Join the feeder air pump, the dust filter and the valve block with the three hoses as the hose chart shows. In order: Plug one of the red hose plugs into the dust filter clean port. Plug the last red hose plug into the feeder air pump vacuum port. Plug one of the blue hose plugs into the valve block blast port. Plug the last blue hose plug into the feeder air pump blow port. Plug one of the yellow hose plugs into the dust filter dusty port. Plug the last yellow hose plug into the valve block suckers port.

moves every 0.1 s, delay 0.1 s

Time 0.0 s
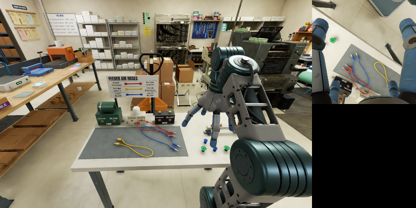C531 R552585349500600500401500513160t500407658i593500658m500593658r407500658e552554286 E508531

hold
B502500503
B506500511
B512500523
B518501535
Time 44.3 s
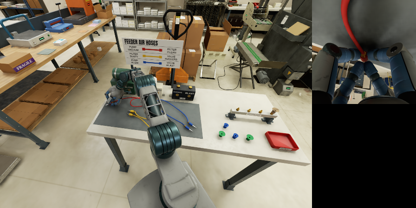C546 R412669418442580488476469408012t500480656i520500655m500510651r489500651e485595373 E473546

R501491500499513501500
R502486499498520502500t500511495i483500491m500495497r506500497
R504485500497526502500t500514493i478500488m500490494r510500494
R504486501498527502500t500517492i474500485m500486491r514500491
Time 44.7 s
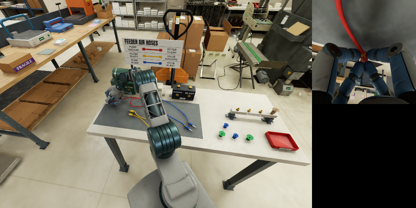C546 R412666418439579498460466415012t500480656i520500655m500510651r489500651e486583368 E473546

R503488502498527502500t500519489i471500481m500483488r517500488
R502491502498528503500t500521488i467500478m500480486r520500486
R501494503499528503500t500523486i464500474m500478483r523500483
R501495504499528503500
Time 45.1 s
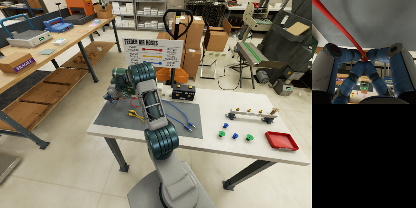C546 R414661419439577520431461439009t500481655i520500655m500509650r491500650e484570357 E473546

R500496505499528503500r522500483
R500496505500528504500
R500496504501528504500
R500496505501528503500
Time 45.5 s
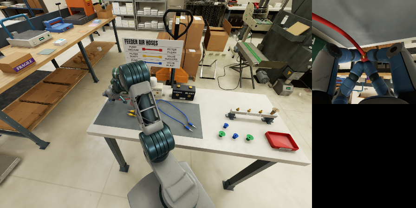C546 R414659422448574543414456473008t500481655i520500655m500508650r491500650e478565348 E473546

R501498506501529502500
R501500506501529502500
R500501506501529501500
R500501507501529501500
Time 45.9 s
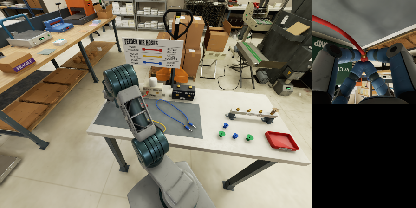C546 R415658425467571562413452509008t500481655i520500655m500508650r491500650e468564339 E473546

R500502507501529501500
R501503508501529501500
R501503507501527501500
R500502505501522500500
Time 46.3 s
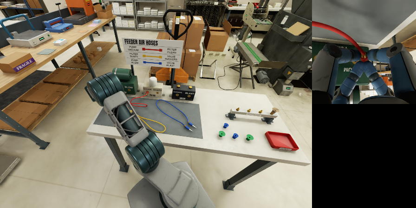C546 R417658429494570571425450543008t500481655i520500655m500508650r491500650e454571336 E473546

R500502506501515500500
R500504511501507500500t500519489i467501477m500482486r519500486
R502505515t500516492i472501482m500486491r514500491
R503504514t500513494i476501485m500490493r510500493
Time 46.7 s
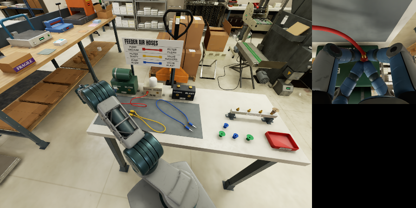C546 R418659432510569572437448559008t500481655i520500655m500508650r491500650e447580337 E473546

R501501509500500500500t500507497i483501491m500498498r503500498
R500500504i483501491m500498498r503500498
Ri483501491
Rt500509496i483501491m500496498
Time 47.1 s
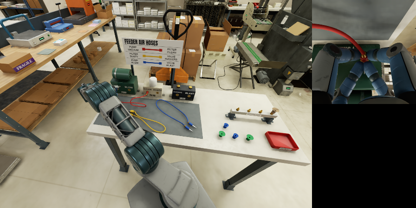C546 R418660436510569571437449559012t500479656i520500655m500510650r489500651e447583340 E473546

Ri484501491
R500500501499502500500i484501491
R501500503497504500500i484501491
R501501504496505501500i484501491
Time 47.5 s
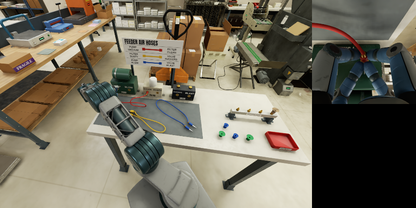C546 R418660436511569571438449560012t500479656i520500655m500510651r489500651e447583340 E473546

R501501506i484501492
R500500506i484501492
R501499506i484501492
R501499506i484501492
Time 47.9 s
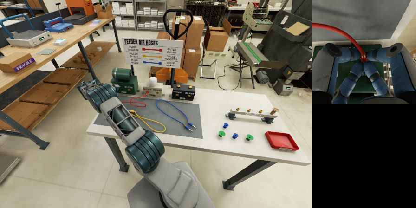C546 R418660439514572568441451564012t500479656i520500655m500510651r489500651e446587342 E473546

R501500506500501500500
R500500504
R500500502
hold
